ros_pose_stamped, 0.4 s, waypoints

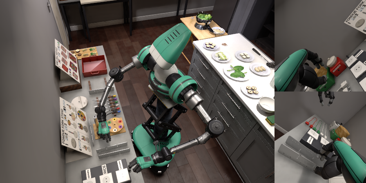R 558 76 117, 7 25 -97, 27 93 26, 21, tips 15 29 125, 24 64 125, 6 65 125, -10 40 66, -22 39 59. L 544 413 245, 67 0 -74, -70 34 -63, 26, tips 15 -26 125, 24 -67 126, 6 -67 125, -10 -40 66, -21 -39 59. Base. Camera 762 813 1435, -35 -57 -74, -85 52 0
right_pose: {position: {x: 0.5577, y: 0.0762, z: 0.1171}, orientation: {x: 0.141, y: 0.982, z: 0.128, w: 0.017}}
right_gripper: {position: 0.0206}
right_thumb: {thumb_x: 0.0152, thumb_y: 0.0290, thumb_z: 0.1246}
right_index: {index_x: 0.0235, index_y: 0.0641, index_z: 0.1250}
right_middle: {middle_x: 0.0059, middle_y: 0.0652, middle_z: 0.1250}
right_ring: {ring_x: -0.0100, ring_y: 0.0402, ring_z: 0.0660}
right_little: {little_x: -0.0217, little_y: 0.0394, little_z: 0.0592}
left_pose: {position: {x: 0.5438, y: 0.4127, z: 0.2446}, orientation: {x: -0.537, y: 0.764, z: -0.206, w: 0.293}}
left_gripper: {position: 0.0261}
left_thumb: {thumb_x: 0.0153, thumb_y: -0.0260, thumb_z: 0.1246}
left_index: {index_x: 0.0236, index_y: -0.0672, index_z: 0.1255}
left_middle: {middle_x: 0.0065, middle_y: -0.0670, middle_z: 0.1254}
left_ring: {ring_x: -0.0101, ring_y: -0.0403, ring_z: 0.0659}
left_little: {little_x: -0.0210, little_y: -0.0388, little_z: 0.0593}
base: {forward: 0.0000, left: 0.0000, turn_left: 0.000}

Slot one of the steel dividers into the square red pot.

right_pose: {position: {x: 0.5542, y: 0.1101, z: 0.0533}, orientation: {x: 0.140, y: 0.981, z: 0.131, w: 0.021}}
right_gripper: {position: 0.0208}
right_thumb: {thumb_x: 0.0154, thumb_y: 0.0289, thumb_z: 0.1239}
right_index: {index_x: 0.0236, index_y: 0.0643, index_z: 0.1250}
right_middle: {middle_x: 0.0059, middle_y: 0.0653, middle_z: 0.1250}
right_ring: {ring_x: -0.0100, ring_y: 0.0404, ring_z: 0.0666}
right_little: {little_x: -0.0214, little_y: 0.0395, little_z: 0.0598}
left_pose: {position: {x: 0.5439, y: 0.4127, z: 0.2446}, orientation: {x: -0.537, y: 0.764, z: -0.206, w: 0.293}}
left_gripper: {position: 0.0256}
left_thumb: {thumb_x: 0.0154, thumb_y: -0.0260, thumb_z: 0.1247}
left_ring: {ring_x: -0.0102, ring_y: -0.0405, ring_z: 0.0661}
left_little: {little_x: -0.0207, little_y: -0.0388, little_z: 0.0593}
